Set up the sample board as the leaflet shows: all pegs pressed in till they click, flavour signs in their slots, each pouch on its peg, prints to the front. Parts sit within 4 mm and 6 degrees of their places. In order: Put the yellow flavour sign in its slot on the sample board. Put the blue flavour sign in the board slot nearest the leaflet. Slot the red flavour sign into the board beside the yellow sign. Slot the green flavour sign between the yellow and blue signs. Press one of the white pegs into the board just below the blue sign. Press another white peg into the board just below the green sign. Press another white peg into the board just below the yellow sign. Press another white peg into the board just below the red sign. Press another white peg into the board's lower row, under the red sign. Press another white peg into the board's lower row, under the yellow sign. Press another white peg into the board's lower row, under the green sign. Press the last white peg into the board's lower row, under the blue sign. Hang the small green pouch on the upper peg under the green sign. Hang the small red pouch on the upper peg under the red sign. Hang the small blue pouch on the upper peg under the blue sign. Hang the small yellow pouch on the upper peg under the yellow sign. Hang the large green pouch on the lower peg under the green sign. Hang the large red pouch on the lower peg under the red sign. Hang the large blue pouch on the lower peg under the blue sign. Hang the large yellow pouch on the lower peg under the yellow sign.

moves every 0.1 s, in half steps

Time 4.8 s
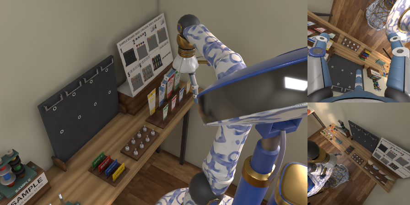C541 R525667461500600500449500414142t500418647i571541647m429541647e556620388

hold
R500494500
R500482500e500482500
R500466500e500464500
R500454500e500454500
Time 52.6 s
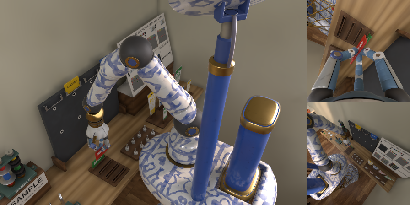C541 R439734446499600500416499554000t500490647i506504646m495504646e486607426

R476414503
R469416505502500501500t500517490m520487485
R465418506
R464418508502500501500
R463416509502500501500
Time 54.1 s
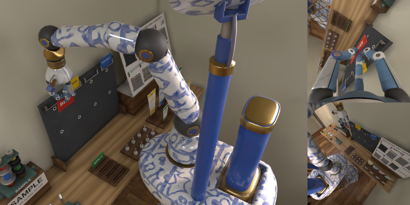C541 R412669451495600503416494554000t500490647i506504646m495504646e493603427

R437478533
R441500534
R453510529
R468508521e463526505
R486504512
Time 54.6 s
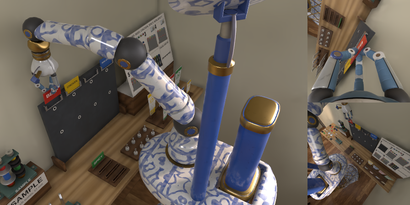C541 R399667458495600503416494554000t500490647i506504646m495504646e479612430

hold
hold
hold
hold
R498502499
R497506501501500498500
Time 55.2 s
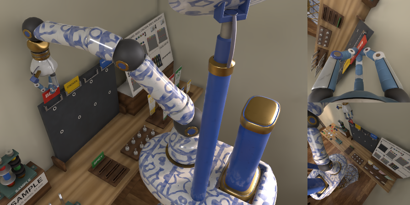C541 R398668459494600503416493554000t500490647i506504646m495504646e478612429

R497508503
R497508503499502497500
R497508501499502497500
R497508501499500497500
R498508499
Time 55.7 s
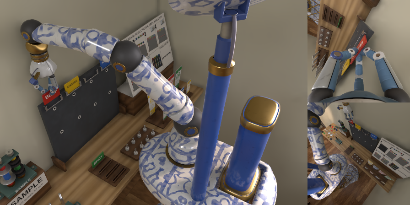C541 R397670459497600503416496555000t500490647i506504646m495504646e476614430

R497508501
R500508500
R500508500
R500508500
R500510500
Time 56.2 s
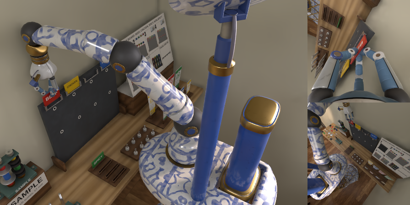C541 R397672460497600503416496554000t500490647i506504646m495504646e476614430

R500510500
R500508500
R500508500
R500508500
R500508500
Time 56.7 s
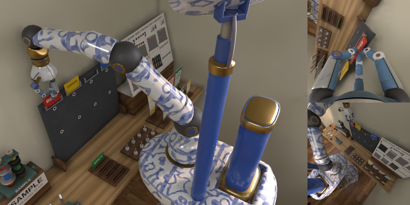C541 R397675459497600503416496554000t500490647i506504646m495504646e476614430

R500508500
hold
hold
R500500500
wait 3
Rt500510495i489493493m512492492
Rt500502499i498499499m502499499
Rt500499500i501500500m499500500
Rt500499500i501500500m499501500
Rt500498499i501500499m498500499
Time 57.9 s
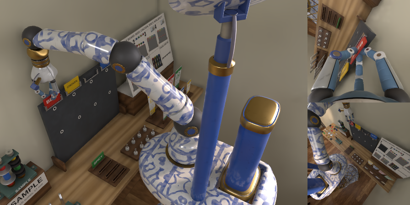C541 R397675459497600503416496554004t500488647i508506646m494506647e475614430

Rt500498499i502501499m498501499
Rt500493500i507503500m492504500
Rt500488500i514507500m485507500
Rt500484500i517509500m482509500
Rt500489500i513507501
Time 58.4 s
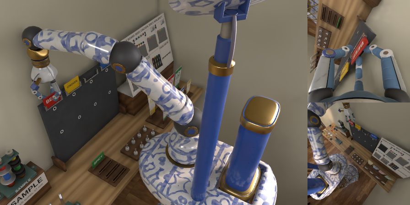C541 R397676459497600503416496554034t500473647i521512646m479513646e475614430

Rm492504501
hold
R500494500
R502480501
R502466501
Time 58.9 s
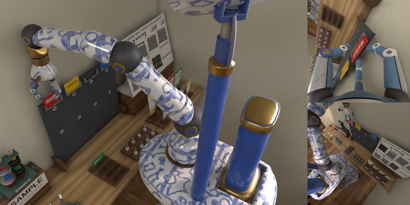C541 R397673459497600503416496554044t500470647i526515647m474515647e476614430

R500460500
R500466500
R500482500
hold
hold
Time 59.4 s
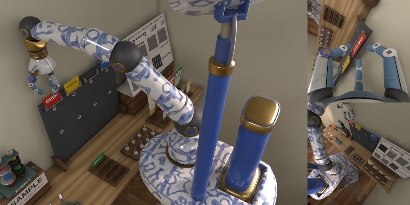C541 R397667459497600503416496554044t500470647i526515647m474515647e475614431

R511498493
R524496484
R539494475
R551498470
R561512467501500498500
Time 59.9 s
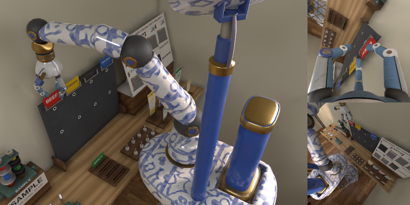C541 R406667454497600503416495554044t500470647i526515647m474515647e484608428

R563530467
R551554478499500497500
R536572492
R529582501499500497500
R527582502
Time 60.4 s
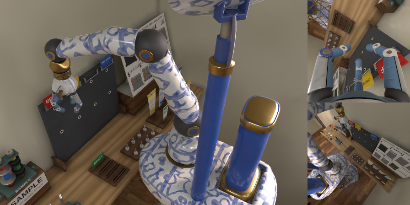C541 R417684451498600503416497554044t500470647i526515647m474515647e495603426

R527582502498500499500
R525582501
R525582501498500499500
R527582502
R527582502498500499500e479510493
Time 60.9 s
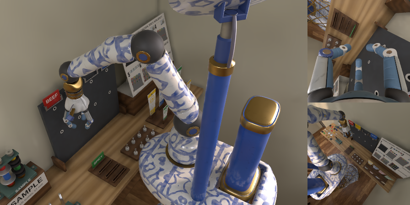C541 R424707451499600501416498555044t500470647i526515647m474515647e493604427

R527582502
R525580501
R525580501499498497500
R523582501
R519584500
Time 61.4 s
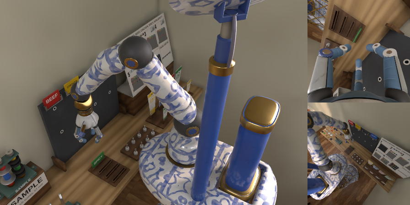C541 R430729451501600500416501554044t500470647i526515647m474515647e484608426

R513586500
R506586500
R502578501
R500566500
R500550500
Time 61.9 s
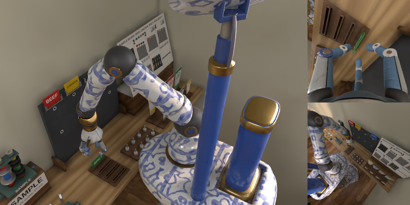C541 R432749451501600500416501554044t500470647i526515647m474515647e471618429

R500534500
R500516500
hold
R500500500
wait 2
R500502500
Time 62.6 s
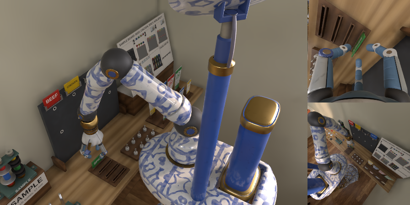C541 R432753451500600500416500554044t500470647i526515647m474515647e469620430

R500506500
R500510500
R500514500
R500518500
R500520500
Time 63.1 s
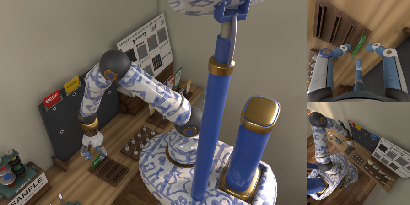C541 R432755451500600500416500554044t500470647i526515647m474515647e467622431

R500520500
R500516500
R500512500
R500508500
hold
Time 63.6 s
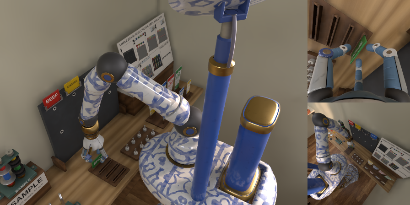C541 R432760451500600500416500554044t500470647i526515647m474515647e464625432

hold
Rt500503500i497498500m503498500
Rt500505500i495497500m505497500
Rt500505500
Rt500505500i495497500m505497500
Rt500505500i495497500m505497500
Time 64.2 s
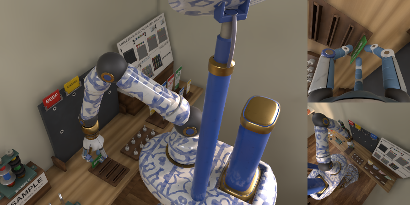C541 R432760451500600500416500554033t500476647i521512647m478512647e464625432

Rt500505500i495497500m505497500
Rt500505500i495497500m505497500
Rt500505500i495497500m505497500
Rt500505500i495497500m505497500
Rt500505500i495497500m505497500
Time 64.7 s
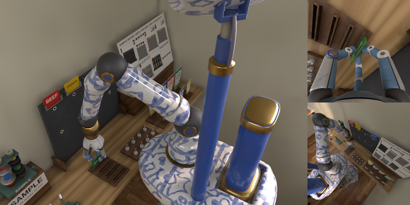C541 R432760451500600500416500554017t500483647i514508647m485508647e464625432

Rt500505500i495497500m506497500
Rt500505500i495497500m506497500
Rt500505500i495497500m506497500
Rt500500499i494497499m506496499
Rt500502499i497498498m503498498
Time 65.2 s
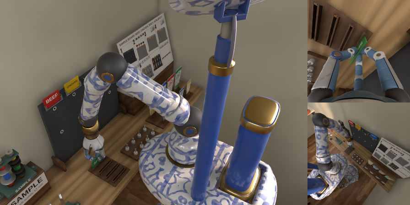C541 R432760451500600500416500554005t500488647i508505648m492505648e464625432

Rt500508496i491494494m509494494
Rt500515492i486491489m515491489
Rt500518490i482488486m519488486
hold
hold
R500494500i483488488m517488487
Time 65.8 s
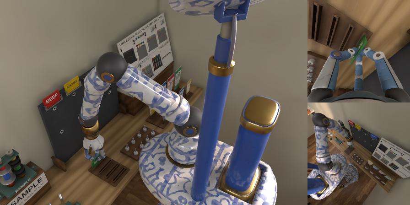C541 R432760451500600500416500554000t500490646i506504646m495504646e464625432

R502486501
R502482501
R500482500
R500482500
R500482500
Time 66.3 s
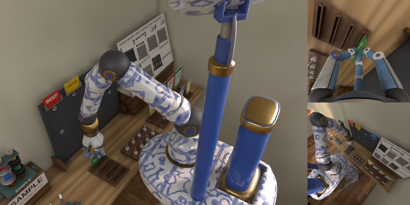C541 R432756451500600500416500554000t500490646i506504646m494504646e467622431

R500482500i484487488m517487487
R500480500
R500476500
R502470501i482489486m519489486
R500456500
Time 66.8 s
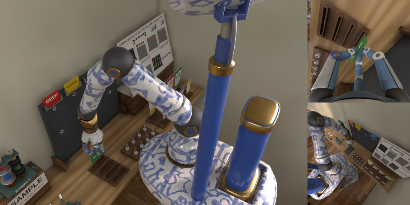C541 R432750451500600500416500554000t500489646i506504646m494504646e471619430

R500440500
R500426506t500516491
R501418511
R504418522
R506420533500500500500e549470499
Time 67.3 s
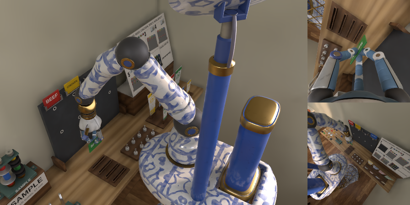C541 R432731454500600500416500554000t500490646i505504646m495504646e483609428

R508424540502500501500
R509426545502500501500
R510428549
R510428549502500501500
R510428549
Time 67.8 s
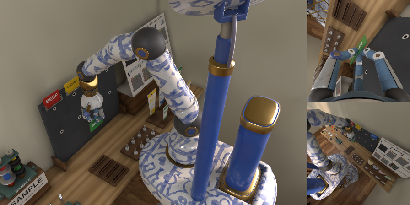C541 R434713464498600501416498554000t500490646i505504646m495504646e494603431

R508426547502500501500
R510426549i482489487
R510426549501500503500
R510428549
R510428549
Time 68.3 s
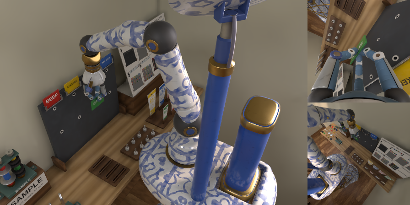C541 R437691478496600502416496554000t500490646i505504646m495504646e502600434

R510430549502500501500
R508430549
R510428549
R507430550502502501500
R491440554
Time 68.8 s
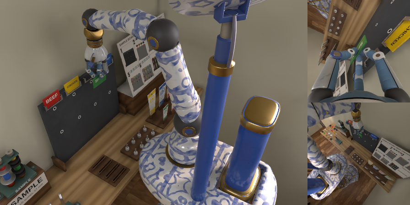C541 R439672492495600503416494554000t500490646i505504646m495504646e503600437

R474452555
R457478549500500500500
R450502539
R456510526
R469508520
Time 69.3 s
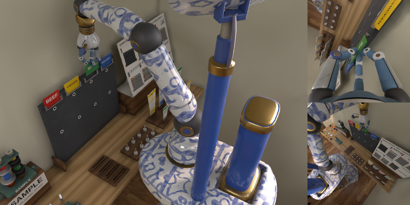C541 R430667502495600503416495554000t500490646i505504646m495504646e490607444

R484504510
hold
hold
hold
hold
R499502502
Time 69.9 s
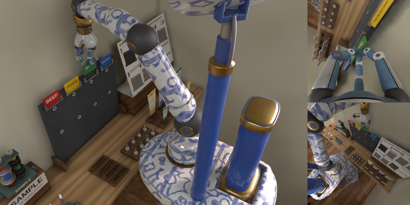C541 R427667504495600503416494554000t500490646i505504646m495504646e488608445

R499506502502500501500
R499508502
R497508501
R497508501501500498500
R497508501
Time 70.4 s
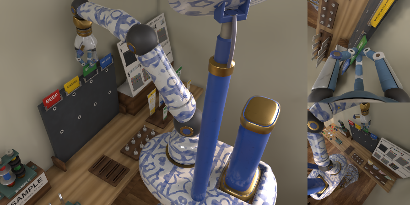C541 R427669505495600504416493554000t500490646i505504646m495504646e488608444

R497508501
R499508502
R499508502
R499508502
R499508502
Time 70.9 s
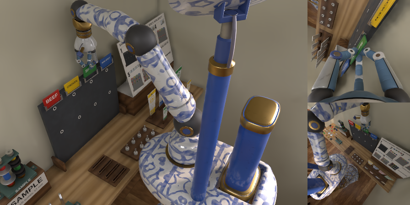C541 R426672505496600504416494554000t500490646i505504646m495504646e487609445

R500508500e492502493
R500508500
R500508500503500499500
R500508500
R500508500500500500500
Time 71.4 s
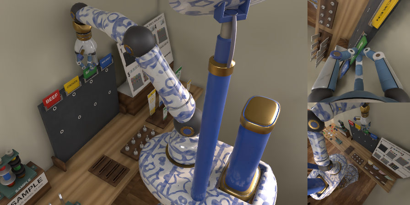C541 R426674505496600505416494554000t500490646i505504646m495504646e486609444

R499508502
R499508502
R500508500
R500508500
hold
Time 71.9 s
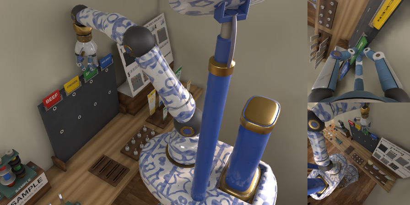C541 R426676505496600505416494554000t500490646i505504645m495504646e485609444

R500500500
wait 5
Rt500513493i486491490m515490489
Rt500505498i494496497m506496497
Rt500499500i501500500m499500500
Rt500499500i501501500m499501500
Rt500498499i502501499m499501499
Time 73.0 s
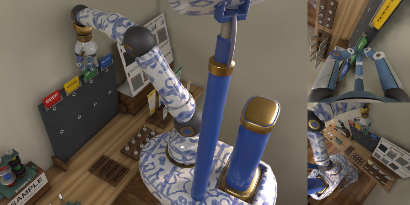C541 R426676505496600505416494554003t500488647i507505646m493505647e485609444

Rt500498499m498501499
Rt500495500i505502500m495502500
Rt500489501i511505501m489505501
Rt500485501i516508501m485508501
Rt500487500i515508501m485508500
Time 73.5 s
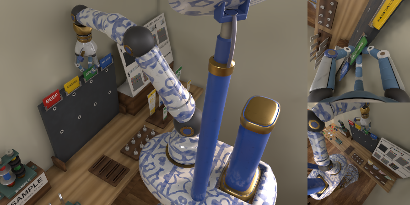C541 R426676505496600505416494554024t500477647i516510646m484510647e485609444

Rt500493500m490505500
hold
R500498500
R500484500
R502468501
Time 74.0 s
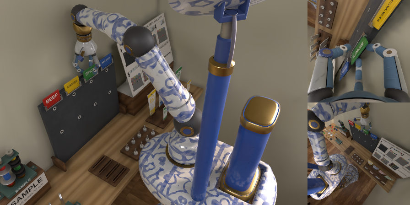C541 R426675505496600505416494554043t500470647i526515647m475515646e486609444

R504462499498500499500
R508464496497500497500
R516470490495500494500
R524476484492500493500
R519486487
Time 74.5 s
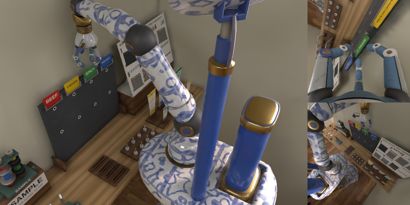C541 R429667504498600502416497554043t500470647i526515647m475515646e487608444

R508494496
hold
hold
hold
B495498500
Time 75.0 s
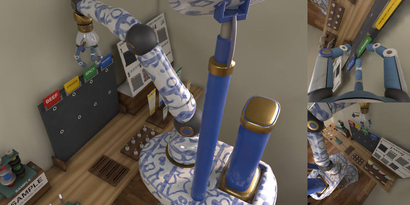C541 R430665503500600500416500554043t500470647i526515647m475515646e488608444

B486494500
B476490500
R506498500 B467486500
B458483500
B451480500
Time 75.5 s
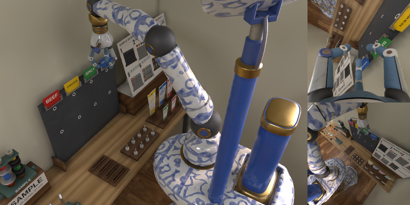C541 R445666501500600500416500554043t500470647i526515647m475515646e503608442

B447478500
B444476500
B444476500
B445477501
B449479501
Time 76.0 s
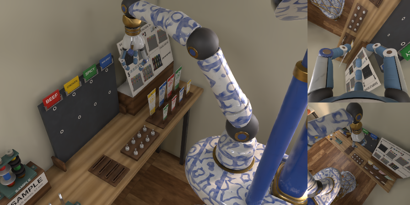C541 R477665496500600500416500554043t500470647i526515647m475515646e534608438

B456482500
B464485500
B473489500
B483493500
hold
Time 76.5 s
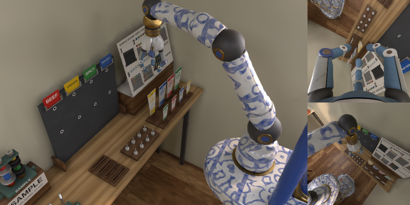C541 R495665494499600500416499554043t500470647i526515647m475515646e552608435

hold
hold
hold
R502512501
R499530502
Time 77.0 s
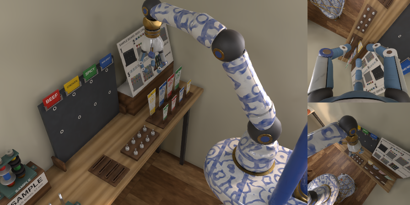C541 R495667494500600500416500554043t500470647i526515647m475515646e552608435

R497548501
R499562502
R499578502
R499588502t500501500i499499500m501500500
R500590500
